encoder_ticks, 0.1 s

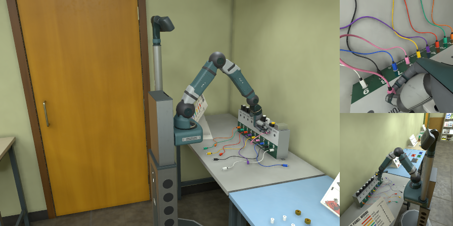R joints 2 29 114 13 -112, 590 -54 154, 51 -57 -64, -1 74 -67, 1, tips 17 36 123, 16 58 125, 7 45 62. Torso joints 716. Base. Camera -425 -1480 812, 24 92 -30, 96 -26 -3
2069,2374,3348,2197,772,1,17,36,123,16,58,125,7,45,62,716,0,0,2048

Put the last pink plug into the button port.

2069,2376,3345,2195,773,7,17,30,123,16,63,125,7,45,63,716,0,0,2048
